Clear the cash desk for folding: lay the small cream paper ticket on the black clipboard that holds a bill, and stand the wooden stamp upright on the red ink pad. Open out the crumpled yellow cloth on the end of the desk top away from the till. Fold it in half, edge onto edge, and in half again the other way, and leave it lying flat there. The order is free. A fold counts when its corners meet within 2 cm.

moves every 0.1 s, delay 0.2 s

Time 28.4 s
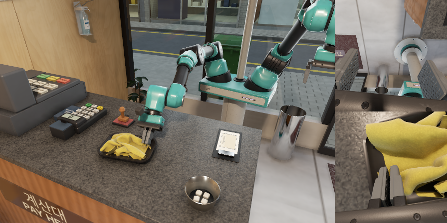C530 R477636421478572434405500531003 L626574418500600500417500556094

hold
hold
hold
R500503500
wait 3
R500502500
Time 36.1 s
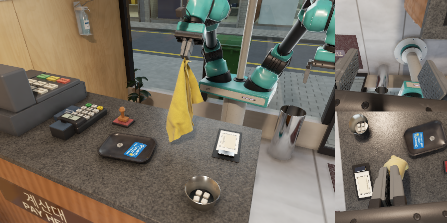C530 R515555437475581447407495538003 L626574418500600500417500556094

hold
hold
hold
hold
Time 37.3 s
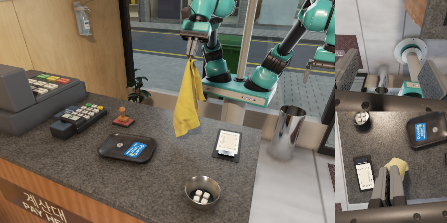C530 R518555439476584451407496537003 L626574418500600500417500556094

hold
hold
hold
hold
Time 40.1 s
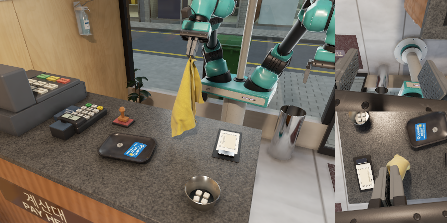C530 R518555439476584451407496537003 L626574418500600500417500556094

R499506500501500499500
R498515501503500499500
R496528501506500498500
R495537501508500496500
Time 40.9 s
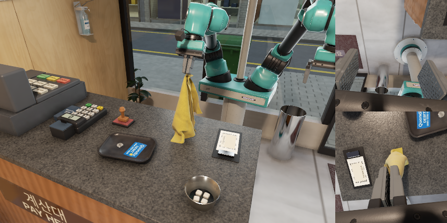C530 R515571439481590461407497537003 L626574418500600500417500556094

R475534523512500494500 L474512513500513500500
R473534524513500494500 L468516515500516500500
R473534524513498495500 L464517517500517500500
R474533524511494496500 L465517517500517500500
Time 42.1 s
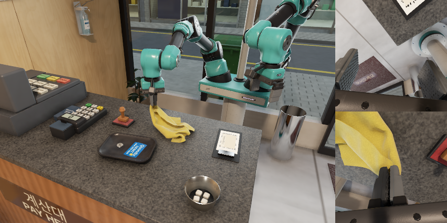C530 R482616468500600496402499479003 L588593437500600500468500595094

R474531521502470501500 L465517517500517500500
R476529519502475500500 L465517517500517500500
R480522516501485500500 L465517516500517500500
R483517514500493500500 L464517517500518500500
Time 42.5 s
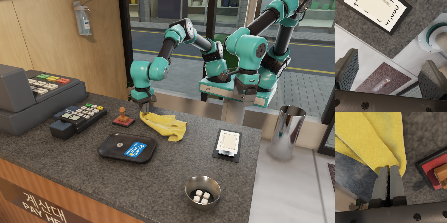C530 R469632478500600499427500431003 L571601446500600500496500600094

R487510510 L465517517500517500500
R492507506 L465517517500517500500
R497503503 L466517516500516501500
L468515515500515501500
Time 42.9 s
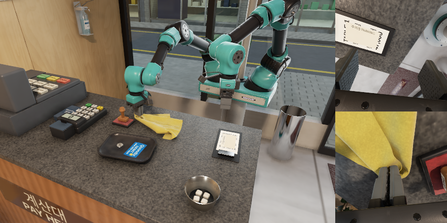C530 R463639484500600500435500424003 L555609453501600500523500597094

L477511511500511500500
L485508507500508500500
L493503503
hold
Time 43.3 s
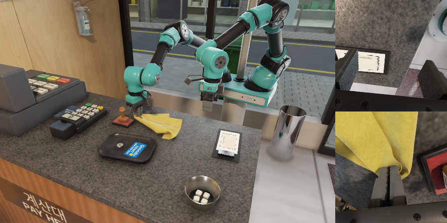C530 R462639484500600500435500424003 L543615459500600500542500591094

L500500500
hold
R500501500500498500500
R500501501500492501500
R500501503499484501500
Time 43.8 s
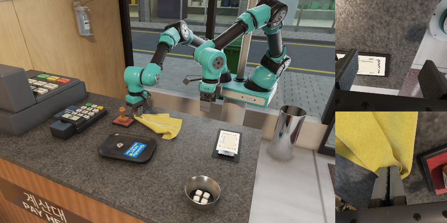C530 R462639484500600500435500424003 L542615459500600500543500590094

R500500504498475501500
R501501506498468500500
R502501506498466501500
R501502506498468501500
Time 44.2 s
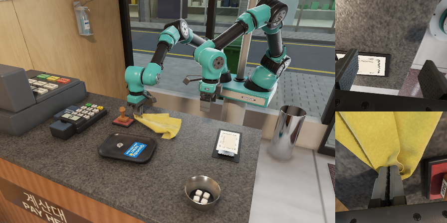C530 R462640485499600498460498408003 L542615459500600500543500590094

R501504504499477500500
R501505503499487500535
R501505504500494500500
R500504506
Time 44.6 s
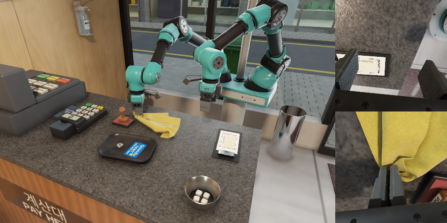C530 R463640487500600495499495400003 L542615459500600500543500590094

R500502506
R500502506
R500501506
R500501507
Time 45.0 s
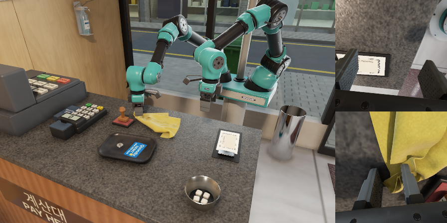C530 R463641490500600495503495400036 L542615459500600500543500590094

R499499508
R498494506
R496485502
R494478498
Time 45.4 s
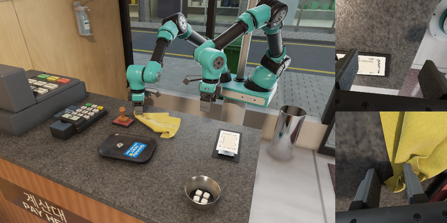C530 R463641493500600495503495400038 L542615459500600500543500590094

R493478497
R495482497
R497490498
hold
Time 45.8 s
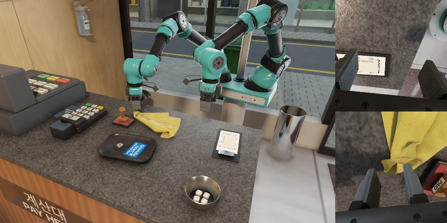C530 R460632492500600495503495400038 L542615459500600500543500590094

hold
hold
R505499491497503501500
R511497480494506502500
R517494467492510503500
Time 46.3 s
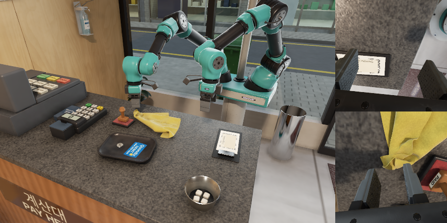C530 R460631492500600495503495400038 L542615459500600500543500590094

R520493459490513503500
R523493454488514503500
R523494454487514504500
R519497454486512504500
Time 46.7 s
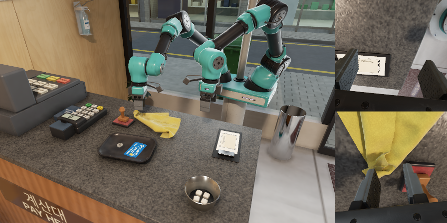C530 R466629479495599484489484402038 L542615459500600500543500590094

R515501453486510503500
R511505454486508503500
R509506454485507503500
R507508456485506503500
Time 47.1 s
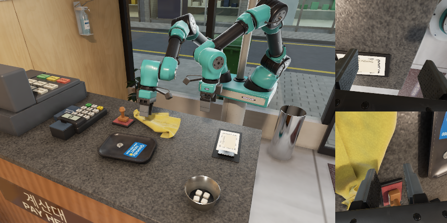C530 R474627459485593467473464411038 L542615459500600500543500590094

R506508459487506503500
R503510468489504503500
R499512477491502503500
R495510483492501503500
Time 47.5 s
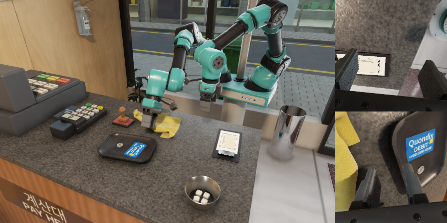C530 R478630440477584451466446423038 L542615459500600500543500590094

R494506485493500503500
R493502485494500502500
R493501485495500502500
R493499485495500503500
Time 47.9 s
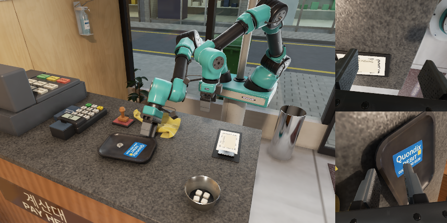C530 R476634431473577442467436430038 L542615459500600500543500590094

R493499485495500503500
R494499485495500502500
R494500485495500502500
R494500487496500502500
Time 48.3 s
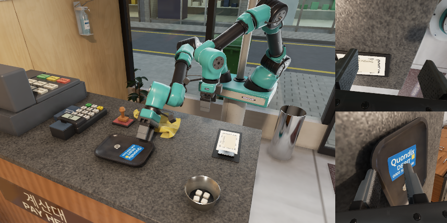C530 R474634425471572437470431435038 L542615459500600500543500590094

R496500491
R498499496499500501500
hold
hold
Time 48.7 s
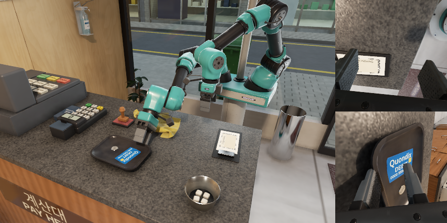C530 R471634420469567433471426439038 L542615459500600500543500590094

hold
R502498504501501497500
R504495511503504494497
R505490522505511488500
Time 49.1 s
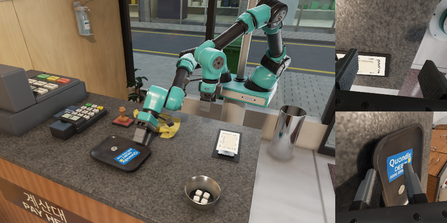C530 R471634419468567433472426439038 L542615459500600500543500590094

R504489532507519481500
R501487539507528475500
R500489542506534472500
R498490544506538472500
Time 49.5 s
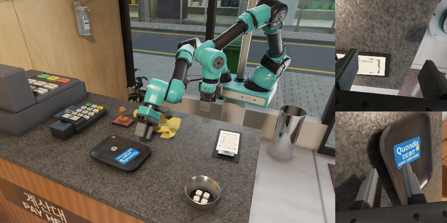C530 R473630428471576442450436442035 L542615459500600500543500590094

R496492545506540473500
R494496545505542476500
R491500544504543481500
R489502544504545484500
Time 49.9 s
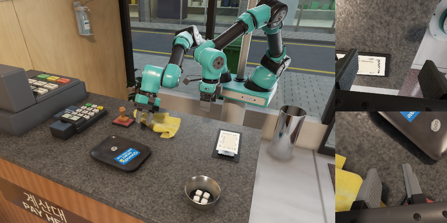C530 R472626447479590462407470479035 L542615459500600500543500590094

R489502544504546484500
R489502543504546484500
R489503543504545485500
R491506542504546486500
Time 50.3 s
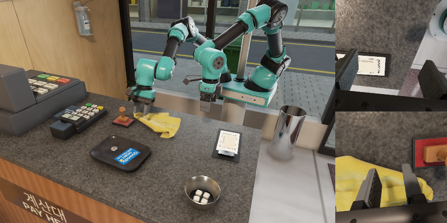C530 R468626466485597479410495543035 L542615459500600500543500590094

R492509540503547488500
R493512538502548491500
R494513535502545493500
R497512527502535495500
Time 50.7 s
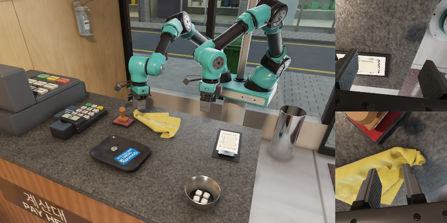C530 R464629484495599491459506591035 L542615459500600500543500590094

R498509518501525497500
R499504509500513498500
R499501503500504499500
hold
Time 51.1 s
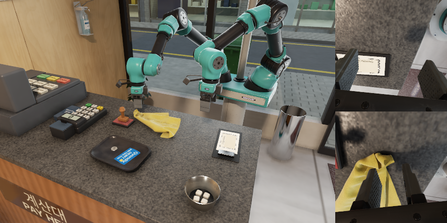C530 R463633495499600494508506600035 L542615459500600500543500590094

R500500500
R500500500500499500491
R503502500499493500500
R507504501498486500500
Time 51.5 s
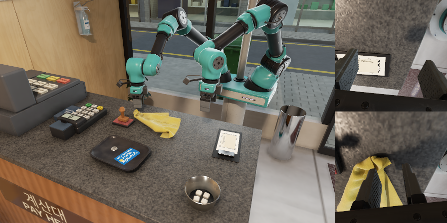C530 R462634497500600494516506599035 L542615459500600500543500590094

R510505501496481501500
R511506500496480501500
R508509500497485500500
R503512500498492499500
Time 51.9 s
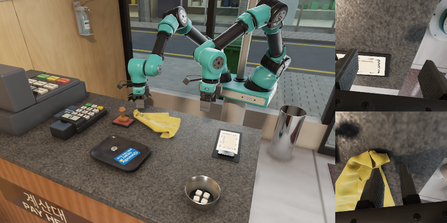C530 R465635497500600491498509600026 L542615459500600500543500590094

R497510500
R493505499500499500500
R492502499
R493501499
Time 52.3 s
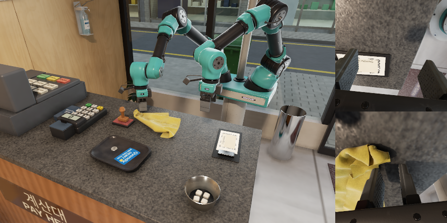C530 R467640497502599488483512598026 L542615459500600500543500590094

R496500499
hold
hold
R499500500
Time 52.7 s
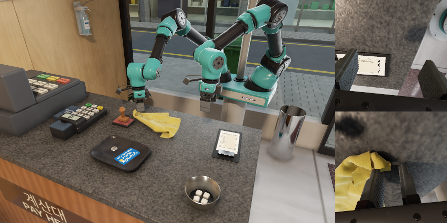C530 R464640496502599488482512598026 L542615459500600500543500590094

R496501499
R493503498
R495503498
R498503499
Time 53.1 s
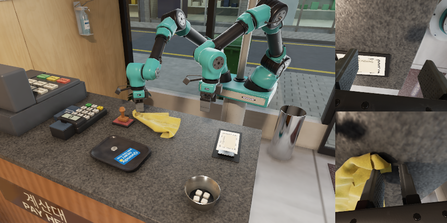C530 R463641496502599488482512598026 L542615459500600500543500590094

R500503500
R500503500
R500503500
R501504499500500500474
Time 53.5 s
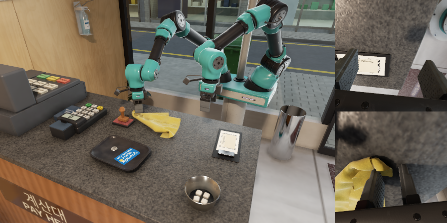C530 R462642496502599488482512598026 L542615459500600500543500590094

R501503496
R502503493
R502502492
R501502493 L500500500
R501502496
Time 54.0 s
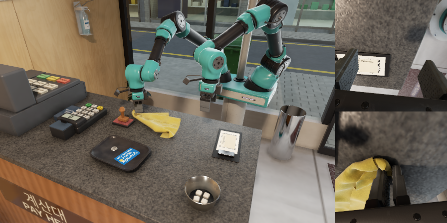C530 R462642494502599488482512598005 L542615460500600500543500590094

R501502498
hold
hold
R501497500503494501500
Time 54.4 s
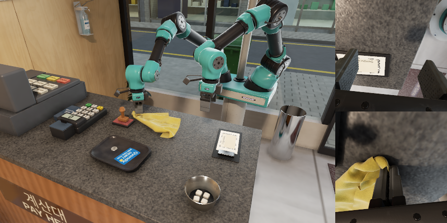C530 R462642492502599488482512598002 L542615460500600500543500590094

R500491500506486502500
R499485500507476502500
R497483501506468502500
R495486502502461501500
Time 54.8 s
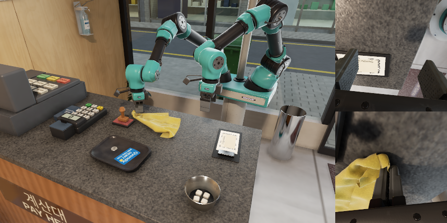C530 R462640492501600492472508596002 L542615459500600500543500590094

R493491503499458499500 L499501501500500500460
R492494504497457498500 L494503504500498500460
R491494504497456498500 L488505509500496500460
R492494504497457498500 L478509516500493500460
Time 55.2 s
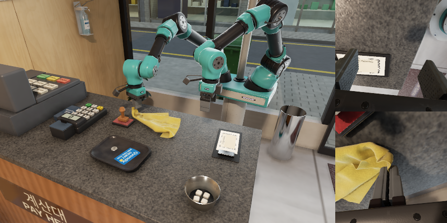C530 R460634493503600497426504568002 L542615460500600500543500590092

R493495503496457498500 L470513522499491500462
R495496502494456498500 L465515526499490500500
R497497501493457498500 L466514525499489501500
R499497501492457499500 L465515525499489501500
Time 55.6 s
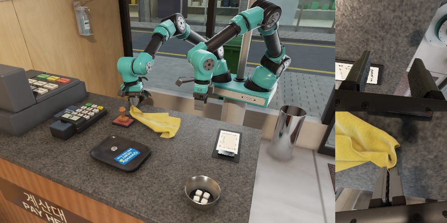C530 R457632495508600495401509508002 L533619466500600499534501594056

R500497500491457499500 L465515525499490500500
R500497500491457499500 L465514525499490500500
R500498500491459499500 L465515526499489500500
R500498500493468499500 L466514525499489501500
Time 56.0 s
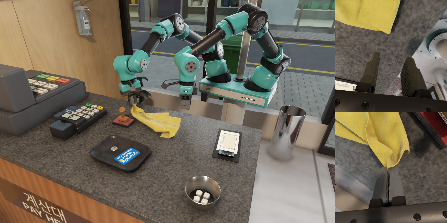C530 R456630495515598491417507445002 L518626477500600497519503598036

R500499501495477499500 L467514524499490501500
R500499500498488499500 L475511519499492500500
R500500500499496500500 L483508513499495500500
R500500500500499500500 L491504506
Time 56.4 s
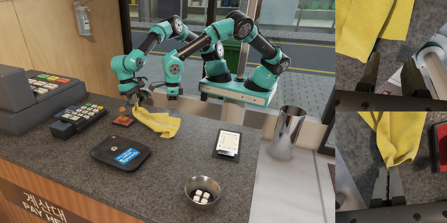C530 R456630495521597489453501412002 L503632489500600496502504600036

L497501502500499501500
hold
hold
hold
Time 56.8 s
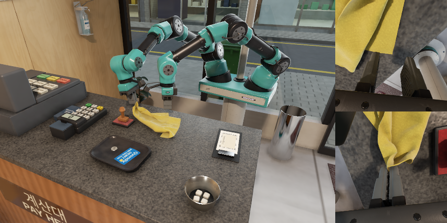C530 R456629495522597490456500410002 L498634492500600495498505600036

hold
L497504499
L493508499
L491513499
L492514498500499500500
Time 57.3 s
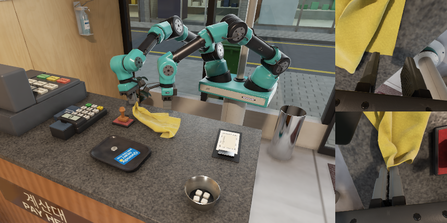C530 R456629495522597490456500410002 L498635492500600495497505600036

L495512498
L498507500
L499503500
hold
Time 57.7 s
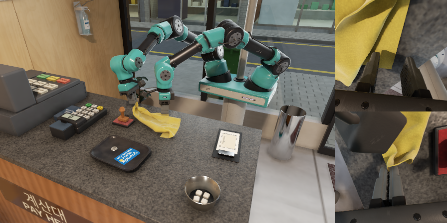C530 R456629495522597490456500410002 L495640491500600495496505600036

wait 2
L500501500
L500502500
L500503500
L500503500
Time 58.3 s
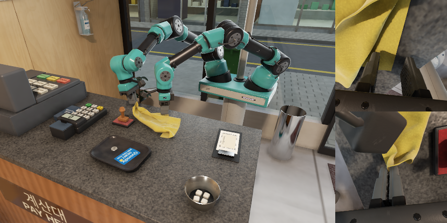C530 R456629495522597490456500410002 L495641491500600495496505600036

L500503500
L500503500
L501502497500500499464
L501501493
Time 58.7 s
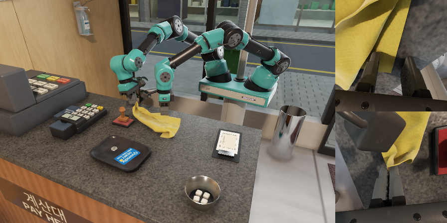C530 R456629495522597490456500410002 L495642491500600495496505600036

L500501490
L500501489
L500501492
L500501497
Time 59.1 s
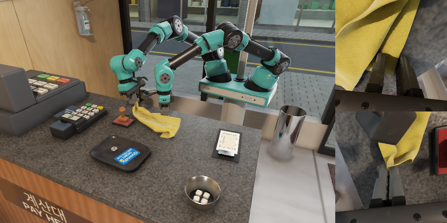C530 R456629495522597490456500410002 L495643489501600495496505600016

hold
hold
R502497501 L503494500500501501500
R505493502500500501500 L506485500
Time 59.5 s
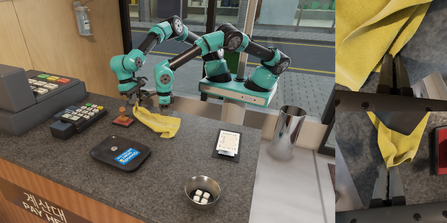C530 R456629495522597490456500410002 L495643487501600495496505600002

R508486503 L510471501500503500500
R510482503501500502500 L513462501501504499500
R513477505501499502500 L516455501501505500500
R514475506501499503500 L520456501501506500500
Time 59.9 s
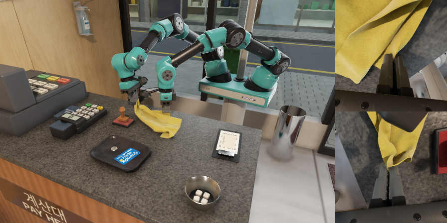C530 R458626496521597490456500410002 L497636487500600495499505600002

R516471509502500504500 L526457500501508500500
R519468510503500504500 L530461498501509499500
R520465512503500504500 L533462498501510499500
R520464512502500505500 L535463499501511500500
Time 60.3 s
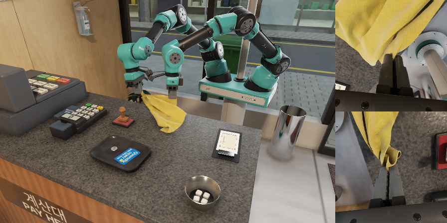C530 R463617498517598491456499410002 L505619487500600496506504600002

R522465512502500505500 L537464499501511500500
R525467513502500505500 L538466500501511499500
R529473513502499504500 L540473501501509499500
R534476513502499503500 L544477502501508500500
